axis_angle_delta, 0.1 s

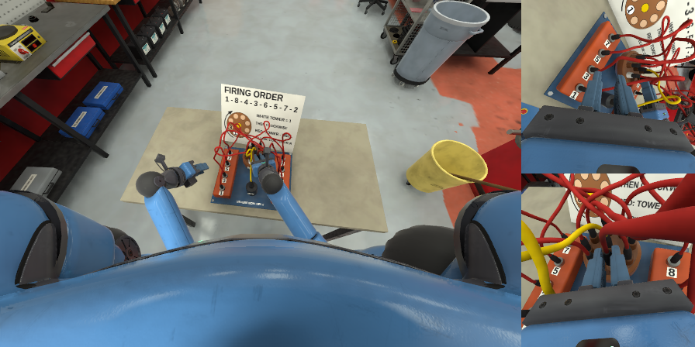R 522 11 154, 82 23 -52, 27 -96 0, 14. L 431 236 214, 62 -35 -71, 28 -74 61, 23. Base. Head 0 63. Camera 94 0 832, 45 0 -89, 0 -100 0

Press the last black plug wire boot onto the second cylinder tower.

right position: 0.0 0.0 0.0; gripper: 0.0
left position: 0.0 0.0 0.0
base: 0.0 0.0 0.0
